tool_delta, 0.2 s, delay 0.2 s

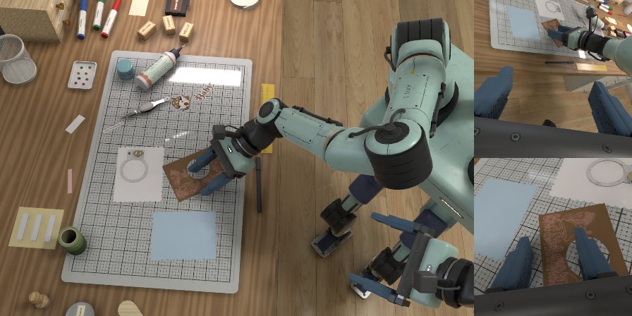R -54 990 445, -71 61 -36, -45 0 89, 53. L 235 760 221, -66 56 50, 36 -35 87, 94. Camera 1771, 2 89 45, 100 -3 0

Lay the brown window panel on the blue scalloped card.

R494500505500500500500 L500500500
